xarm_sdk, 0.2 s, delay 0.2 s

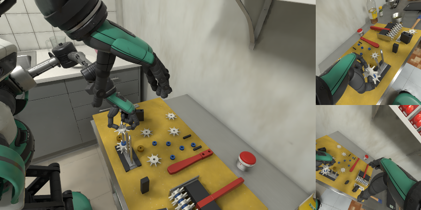R 394 -303 434, 0 0 -100, 100 0 0, 96, tips 15 -12 123, 21 106 124, 4 106 125, -13 107 122, -28 104 102. L 428 -124 165, -21 -20 -96, -89 45 10, 15, tips 17 -25 107, 18 -65 108, 7 -44 65, -10 -43 58, -21 -41 52. Base. Camera 299 -564 613, 42 69 -59, 87 -49 6
right.set_servo_cartesian([394.3, -302.5, 434.3, -180.0, 0.0, 89.9])
right.set_gripper_position(850)
right.move_thumb(14.9, -12.0, 123.1)
right.move_index(21.1, 105.6, 124.2)
right.move_middle(3.9, 106.2, 125.3)
right.move_ring(-12.6, 106.7, 121.6)
right.move_little(-28.2, 104.4, 102.2)
left.set_servo_cartesian([428.5, -124.1, 165.1, 174.1, -15.4, -115.1])
left.set_gripper_position(130)
left.move_thumb(17.3, -25.0, 107.0)
left.move_index(17.5, -65.5, 108.0)
left.move_middle(6.7, -44.0, 65.1)
left.move_ring(-9.7, -42.7, 57.7)
left.move_little(-21.2, -41.2, 52.1)
base.move(0.0, 0.0, 0.0)

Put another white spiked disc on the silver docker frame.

right.set_servo_cartesian([394.5, -302.3, 434.3, -180.0, 0.0, 89.9])
left.set_servo_cartesian([428.0, -125.0, 111.9, 174.1, -15.4, -113.3])
left.set_gripper_position(0)
left.move_thumb(17.3, -28.6, 105.1)
left.move_index(18.6, -59.0, 105.0)
left.move_middle(6.6, -44.5, 64.8)
left.move_ring(-9.8, -42.7, 57.7)
left.move_little(-20.9, -41.2, 52.2)
base.move(0.1, 0.0, 0.0)
